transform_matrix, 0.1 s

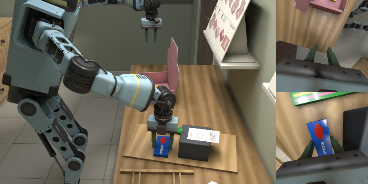R 480 -478 24, 0 0 -100, 97 -24 0, 54. L 499 258 208, -3 0 -100, -100 -2 3, 36. Base. Camera 344 -1471 770, 4 89 -46, 100 -5 -1
right matrix: 0.241 0.971 -0.004 0.480 0.971 -0.241 -0.005 -0.478 -0.006 -0.002 -1.000 0.024; gripper: 0.054
left matrix: 0.018 -0.999 -0.030 0.499 -1.000 -0.018 0.001 0.258 -0.002 0.030 -1.000 0.208; gripper: 0.036
base: 0.000 0.000 0.000

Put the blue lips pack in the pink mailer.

right matrix: 0.241 0.970 -0.003 0.481 0.970 -0.241 -0.005 -0.477 -0.005 -0.002 -1.000 0.047; gripper: 0.049
